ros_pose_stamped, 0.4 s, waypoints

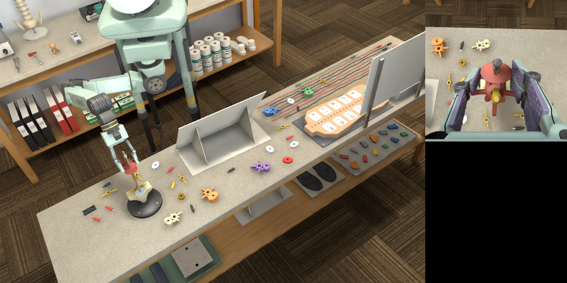R 733 -63 1016, 47 26 -84, 50 -86 1, 49. Base. Camera 1672 338 2039, -70 -5 -71, 4 99 -11
pose: {position: {x: 0.7331, y: -0.0628, z: 1.0156}, orientation: {x: -0.927, y: -0.252, z: -0.270, w: 0.066}}
gripper: {position: 0.0492}
base: {forward: 0.0000, left: 0.0000, turn_left: 0.000}

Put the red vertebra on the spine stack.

pose: {position: {x: 0.7306, y: -0.0641, z: 0.9416}, orientation: {x: -0.882, y: -0.238, z: -0.393, w: 0.099}}
gripper: {position: 0.0450}
